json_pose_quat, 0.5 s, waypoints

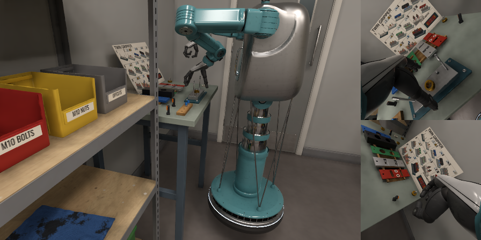R 485 -309 1021, 1 -1 -100, 87 50 0, 6, tips 18 32 106, 18 62 108, 6 43 75. L 354 36 922, 0 -1 -100, -100 9 0, 96, tips 15 11 123, 21 -106 124, 5 -106 125. Base. Camera 87 1253 1210, 26 -89 -37, -96 -29 3
{"right": {"position": [0.485, -0.309, 1.021], "rotation": [0.005, 0.502, 0.865, -0.003], "gripper": 0.006, "thumb": [0.018, 0.032, 0.106], "index": [0.018, 0.062, 0.108], "middle": [0.006, 0.043, 0.075]}, "left": {"position": [0.354, 0.036, 0.922], "rotation": [0.004, 0.675, -0.738, 0.002], "gripper": 0.096, "thumb": [0.015, 0.011, 0.123], "index": [0.021, -0.106, 0.124], "middle": [0.005, -0.106, 0.125]}, "base": [0.000, 0.000, 0.000]}

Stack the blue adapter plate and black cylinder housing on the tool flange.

{"left": {"position": [0.355, 0.036, 0.936], "rotation": [0.007, 0.678, -0.735, 0.005], "gripper": 0.077, "thumb": [0.015, -0.003, 0.124], "index": [0.021, -0.091, 0.125], "middle": [0.005, -0.094, 0.125]}}
